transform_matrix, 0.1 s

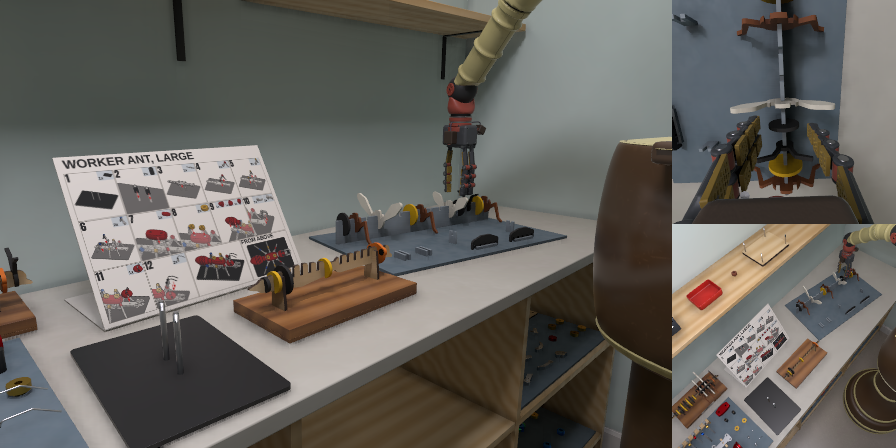R 754 -10 121, 0 0 -100, 98 17 0, 60. Base. Camera -431 849 338, 90 -36 -23, -37 -93 0
matrix: -0.174 0.985 -0.004 0.754 0.985 0.174 0.000 -0.010 0.001 -0.004 -1.000 0.121; gripper: 0.060
base: 0.000 0.000 0.000

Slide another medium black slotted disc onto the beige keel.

matrix: -0.173 0.985 -0.003 0.754 0.985 0.173 0.000 -0.011 0.000 -0.003 -1.000 0.114
